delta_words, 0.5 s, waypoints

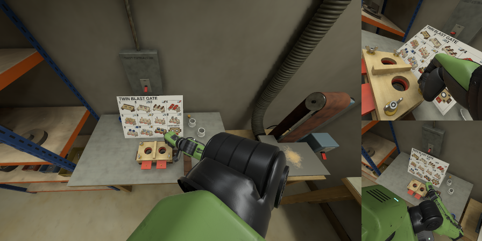R -87 685 367, -31 93 21, -60 -36 72, 0, tips 21 44 80, 17 49 125, 6 43 75, -10 40 66. Base. Head -49 52. Camera 779, 0 78 62, 100 0 0

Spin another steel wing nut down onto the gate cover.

R right 9 down 1 away 14 tipaway 0t501501501i500500500m500500500r500500500
